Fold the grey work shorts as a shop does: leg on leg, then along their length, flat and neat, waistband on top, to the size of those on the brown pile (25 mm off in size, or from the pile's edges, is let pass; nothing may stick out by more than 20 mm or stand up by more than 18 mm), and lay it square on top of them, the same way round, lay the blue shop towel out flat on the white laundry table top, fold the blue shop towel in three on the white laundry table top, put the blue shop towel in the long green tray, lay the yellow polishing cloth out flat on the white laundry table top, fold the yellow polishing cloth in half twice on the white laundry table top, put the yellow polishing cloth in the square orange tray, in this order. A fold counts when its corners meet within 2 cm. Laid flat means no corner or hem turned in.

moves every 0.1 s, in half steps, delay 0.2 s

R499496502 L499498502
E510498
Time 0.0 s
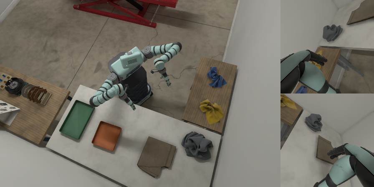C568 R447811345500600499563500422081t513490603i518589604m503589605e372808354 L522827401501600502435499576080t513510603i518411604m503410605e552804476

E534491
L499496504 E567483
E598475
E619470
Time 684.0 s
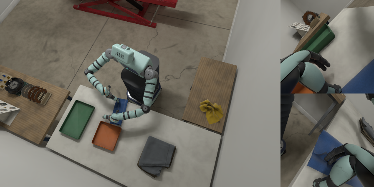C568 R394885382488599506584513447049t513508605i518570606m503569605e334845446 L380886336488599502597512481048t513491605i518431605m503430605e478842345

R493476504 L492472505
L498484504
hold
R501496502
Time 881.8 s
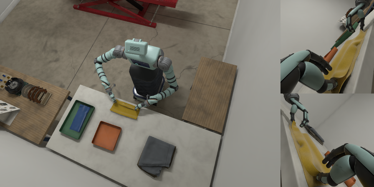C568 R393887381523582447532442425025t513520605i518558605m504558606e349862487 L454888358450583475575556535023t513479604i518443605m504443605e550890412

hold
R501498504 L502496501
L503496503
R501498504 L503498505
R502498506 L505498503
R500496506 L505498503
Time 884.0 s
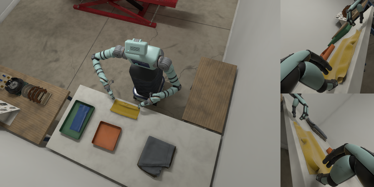C568 R389885390519587455535451420025t513521604i518558605m503558606e344852493 L464885362458588479580547538022t513478604i518443605m504443605e558887412

hold
hold
L502496501
R502494501501502502500t500501500i500499500m500499500 L501494502499502498500
R499488498502506501500t500506499i500497499m500498499 L496488499501504498500
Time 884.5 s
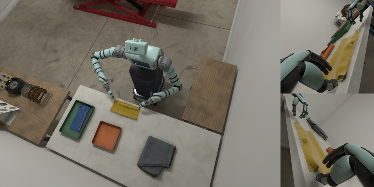C568 R388884392519588456535452419025t513521604i518558605m503558606e343849495 L465884362459589479580546538022t513478604i518443605m504443605e560885412

R494480493504514501500t500501500i500499500m500499500 L491480496501506498500
R491472488505522503500 L484472496501508496500
R488468487505526503500 L478470493502510493500
R490472484506528500500 L473474493503512495500
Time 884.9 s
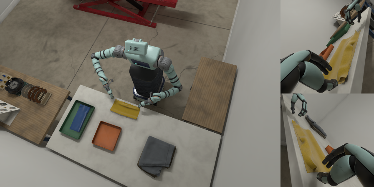C568 R387882391516589457531454417020t513524604i518556605m503557605e344851495 L464882362460590481582544536022t513478604i518443605m504443605e559883408

R489480482506528500500 L471482493503512495500
R489488482505528503500 L469490494501512496500
R489494482502530501500 L465494495501514496500
R489498480504530501500 L463494493501516496500e461488469
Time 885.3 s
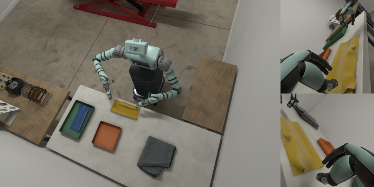C568 R384877387507591459513458410022t513522604i518557605m503557605e346857490 L458877360463592486587540529022t513478604i518443605m504443605e555878398

R488500476504528501500 L459494492501516496500
R490500476504528499500 L454498491501514496500
R490500476504528499500 L452500492499514496500
R487502474504528501500 L448502491499516498500
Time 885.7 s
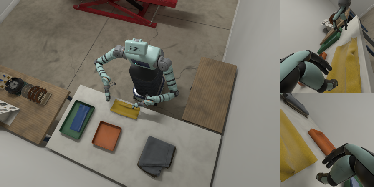C568 R381877383497592462493462408022t513522604i518557605m503557605e350864483 L450877359465593491591536519022t513478604i518443605m504443605e546875391

R487504473504528501500 L446504491501516498500
R486506471504528501500 L442506491501514496500
R487504473502526501500 L442506492499514496500
R491502480502520501500 L454504498499510498500
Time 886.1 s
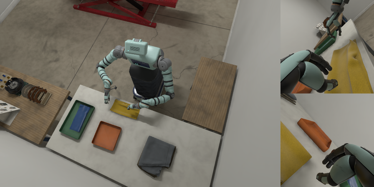C568 R378878377490594466472465411022t513522604i518557605m503557605e355869473 L438878356467594496594533508022t513478604i518443605m504443605e535872385

R496500486502512499500 L471502501499506498500
R500498494500506500500 L488500501
L499498502
hold
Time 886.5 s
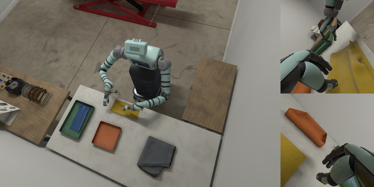C568 R375879372486594470459467415022t513522604i518557605m503557605e360872466 L428880355469595499595531500022t513478604i518443605m504443605e525869382

hold
B501502500
B506511500
B512524500
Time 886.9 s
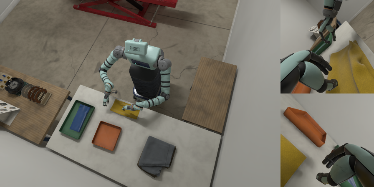C568 R375880372485594471458467415022t513522604i518557605m503557605e360872465 L427880355469595499595531500022t513478604i518443605m504443605e524869382

L509500494501500502500 B516532500
B516531501
B512522501
hold
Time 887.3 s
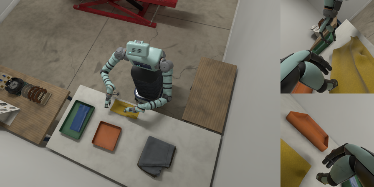C568 R382880364485594470458467415022t513522604i518557605m503557605e367872457 L434880348469595498595531500022t513478604i518443605m504443605e531869375

hold
hold
hold
hold
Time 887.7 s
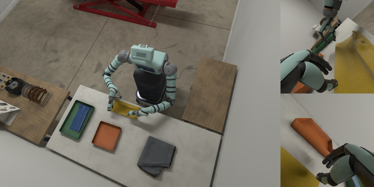C568 R386879359485594470458467415022t513522604i518557605m503557605e371872453 L438880343469595498595531500022t513478604i518443605m504443605e535869370

hold
R502496501
hold
hold
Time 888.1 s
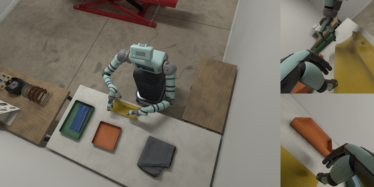C568 R386880359485594471458467415022t513522604i518557605m503557605e371872453 L438881342469595499595531500022t513478604i518443605m504443605e535869370

hold
R502504501 L502506499
R505512503 L500514500
R503520503 L500522500
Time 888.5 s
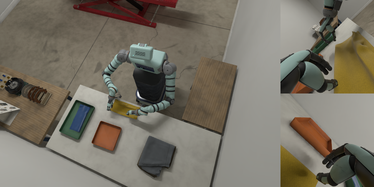C568 R386880359485594470458467415022t513522604i518557605m503557605e371872453 L438880343469595498595531500022t513478604i518443605m504443605e535869370

R501524504 L500528500
R503526503 L500526500
R503524503 L502522499
R502516501 L504514501
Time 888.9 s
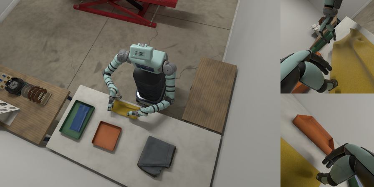C568 R386884360485594470458467415022t513522604i518557605m503557605e371874455 L438886342469595498595531500022t513478604i518443605m504443605e535871372

R502510501 L504508501
R502508501 L502506499
R501506502 L500506500
R501504504 L501504504
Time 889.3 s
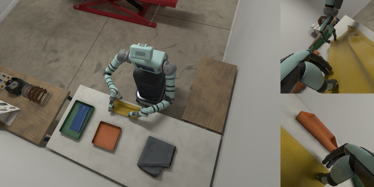C568 R387889360485594470458467415022t513522604i518557605m503557605e372875456 L438890342469595498595531500022t513478604i518443605m504443605e535873373

R503502505 L502502508
R503500505 L502502508
R502500508 L504500509t501502501
R503498512 L505500513t502503501
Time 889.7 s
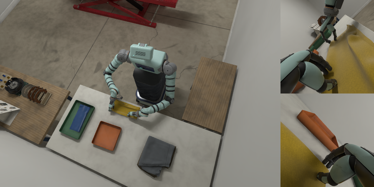C568 R387890360485594470458467415021t513524604i518557605m503557605e373876457 L438891343469595498595531500020t512476604i518443605m504443605e535873374

R506498517t499496501 L507500519t502504501
R507498519 L507500519t502505501
R507498519t499495501 L507500519
R507500519 L507500519t502505501
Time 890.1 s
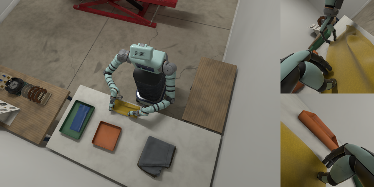C568 R388890362485594470458467415020t513524604i518557605m503557605e373876459 L439891345469595498595531500019t512475604i518443605m504443605e537874374

R509500518t500495501e498500509 L509500520t502506501
R507500519 L508500521
R507500519t500494501 L505500519
R506502517 L507500519
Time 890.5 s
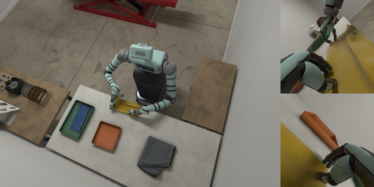C568 R389890366485594470458467415021t512524604i518557605m503557605e372877461 L441891349469595498595531500021t513476604i518443605m504443605e539876375

R506502517 L509502518t502505501
R507502519t500493502 L507502519
R509502518t500492502 L505502517
R506502515 L504502514
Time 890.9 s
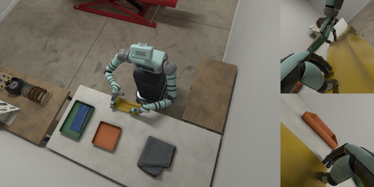C568 R391890370485594470459467415020t513524604i518557605m503557605e372878464 L442891352469595498595531500022t513477604i518443605m504443605e541877377

R504502509t500491501 L503502512
Rt499490501
Rt499490501 Lt502506501
Rt499490501
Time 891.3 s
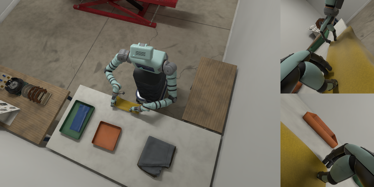C568 R392890373485594470458467415020t513525605i518557605m503557605e373878466 L443891355469595498595531500022t513478604i518443605m504443605e542877377

Rt499489501
hold
hold
hold
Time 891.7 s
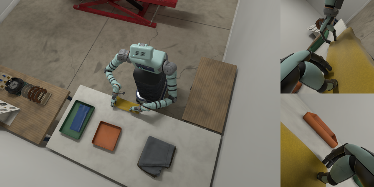C568 R392890373485594470458467415021t513523604i518557605m503557605e373879466 L443891355469595498595531500022t513478604i518443605m504443605e542877377

R501504502t500490501 Lt502506502
hold
hold
Rt500489501 Lt502506501
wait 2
R500504494501498502500 L504504499501498502500t502507500
R500502484501496502500 L505502497501494502500
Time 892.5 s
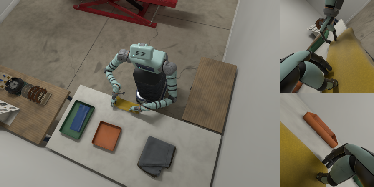C568 R392890373485594470458467415022t513522604i518557605m503557605e373879466 L443891355469595498595531500022t513477605i518443605m504443605e542877377

R503504472500492500500 L509502494502492499500
R505508464499490498500t501494501 L512502491502490499500
R505508464500490500500t502497501 L513504488500488500500
R507508463498490501500t503499502e494488477 L513504488500488500500t499505501
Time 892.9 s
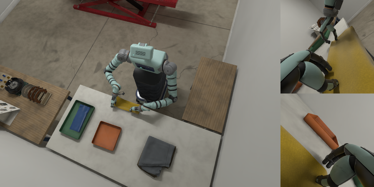C568 R392889369485594470462467414028t511516605i518557605m503557605e372877463 L444891355469595498595531504023t514479605i518443605m504443605e543878378

R509506463498490501500t504500501 L514502490500488500500t498505501
R509506463500488500500t504501501 L516502490500488500500t497506501
R511504462498488499500t505501500 L516502492500490500500t496506501e507510513
R511504462498490499500t504501500 L517502494500490500500
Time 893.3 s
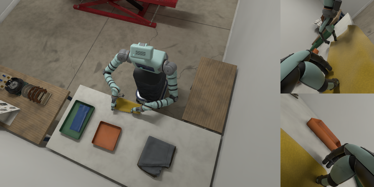C568 R393889362487594470468467411027t510517605i518557605m503557605e371874457 L446891352469595495594532512022t516478604i518443605m504443605e546879379

R513502463498490501500t504501500 L515502496500488500500t496506501
R516502465498488501500 L515502496498488501500
R516502467498488501500 L515502496498488499500t497506500
R516502467498490501500t501499500 L517502495499488498500
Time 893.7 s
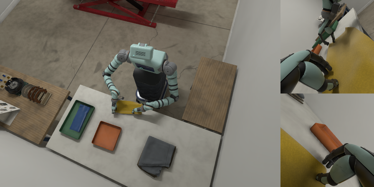C568 R395890353490595469476467409024t513521605i518557605m503557605e372872451 L450891351469595493593532520022t513478605i518443605m504443605e548881382

R520502466499490498500t501499500 L518502497500488500500
R522502465499488498500 L518502497500488500500
R522502467498488501500t500498500 L520502497500488500500t499505501
R522502472498490501500 L520504497500488500500
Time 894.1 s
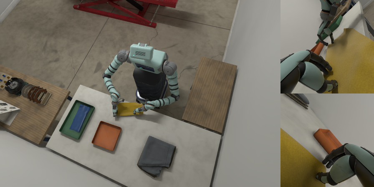C568 R399890346493595468483467407022t514522605i518557605m503557605e373871445 L453891350470595489591531529023t511479604i518443605m504443605e550882384

R523502471500488500500 L518504497500488500500t500505501
R524502473500488500500t500498501 L516504500500488500500
R524500473498488501500 L516502500500486500500
R526500473498488501500 L519502501500486500500
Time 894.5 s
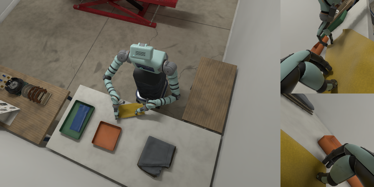C568 R403890339496594467492467406022t513523604i518557605m503557605e375869439 L456891349471595487588531537022t512477604i518443605m504443605e552884386

R526502474500488500500 L519502503500488500500
R526504474499488498500t501497501 L519502503500488500500
R526504474499488498500 L518502504500486500500t500507502
R527504476500488500500 L516502506500486500500
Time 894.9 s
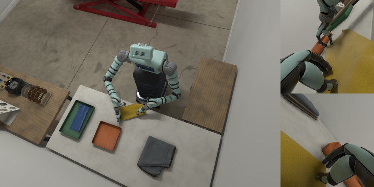C568 R408890333499594467501467406022t512523605i518557605m503557605e377866434 L460891349473595484583532545021t512477604i518443605m504443605e554886390

R526504474500488500500 L512502507500486500500
R528504472498488501500t502496500 L508502508500486500500t500508501
R530502472498486501500 L506502509499486498500
R528500474500484500500 L506502509499484498500
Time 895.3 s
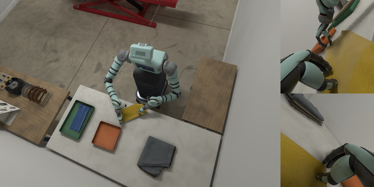C568 R413890327502594467509467406022t512523605i518557605m503557605e380864428 L463891350474595481578532554021t512477605i518443605m504443605e555888394

R528500474499484498500 L504502509500484500500
R530500473499484498500 L505502511500484500500t501508501
R531502477498484501500 L505502511500482500500
R532502479498484501500 L505502511500482500500t501508500
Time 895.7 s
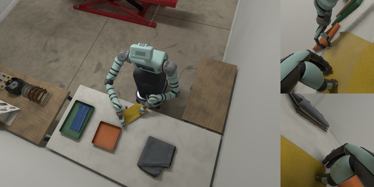C568 R419890320506594468520467408023t513521604i518557605m503557605e384860422 L464891351477595478572532562022t512478605i518443605m504443605e552891398

R530502482500484500500 L502502514500482500500
R531500484500484500500 L500502515500482500500t502507500
R531500484500484500500t501499501 L500502515500482500500
R533500483499484498500 L502502514500482500500t502506501
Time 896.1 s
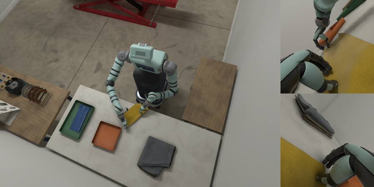C568 R426890315510594469531467411023t513521604i518557605m503557605e388857416 L465891353480595475563532571023t512479604i518443605m504443605e548895403

R536500487498484499500 L502502514500482500500t502505501
R537502490498484501500 L502502514500484500500
R539502490500486500500 L503502512500484500500e487504514
R538502488500486500500 L502502508500484500500
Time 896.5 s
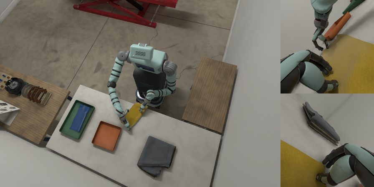C568 R433890311514594470542467415023t513521605i518557605m503557605e394854411 L465891356484595473552532579023t513479604i518443605m504443605e543897410

R531502492500488500500 L502502506500488500500e496500499
R522502496500494500500 L501502504500492500500t500505502e504498491
Rt501499500
R504502501
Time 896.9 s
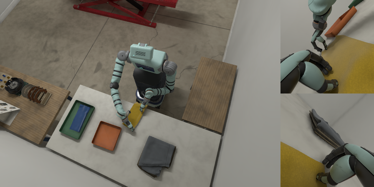C568 R440890309517594472550467420022t513522605i518557605m503557605e401852407 L466891358486595472544531584023t513478604i518443605m504443605e540898412

L501502502
hold
R502500501t500498500 Lt500507501
hold
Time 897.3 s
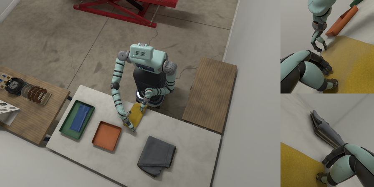C568 R441890308517594472551467420022t513522604i518557605m503557605e402852407 L466891358487595471542531585021t513477605i518443605m504443605e540898411

hold
Lt500508500
hold
hold
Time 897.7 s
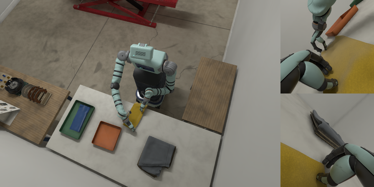C568 R441890308517594472551467420023t513522604i518557605m503557605e402852407 L466891358487595471542531585021t513477605i518443605m504443605e540898411

hold
R502500499500498500500 L500502500500498500500
R505502497500496500500 L499502498
R507502494499494498500 L499502496500496500500
R508502492499494498500 L497502495500494500500
R508500490498494501500t500499501 L496504493e499496488
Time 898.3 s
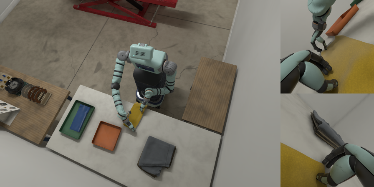C568 R442890307517594472552467421023t513522604i518557605m503557605e404851406 L465891358487595471542531585023t513479604i518443605m504443605e540898411

R508500490498494501500t499499501 L498504492500496500500t500505501e507494480
R510500489500494500500 L498504492500494500500t500504501
R510502489500492500500 L498504492498494501500t500503501e504494484
R509502494t498500500 L498504494t500502501
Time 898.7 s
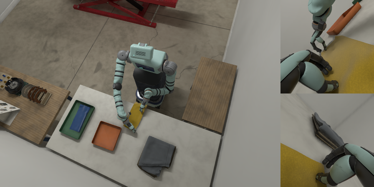C568 R443890305519594472556467424023t514521605i518557605m503557605e409849404 L465891356488595471538531587025t513480604i518443605m504443605e538898410

R508502498500496500500 L501506496500498500500
Lt500502501
R502502501
Lt500503501
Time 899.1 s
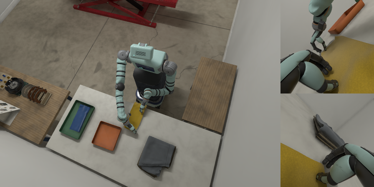C568 R445890303520594474559467426023t513522605i518557605m503557605e417845401 L465891355489595471536531588023t513479604i518443605m504443605e538897408

hold
hold
R502486506498502501500t499499500
R501472510498506501500
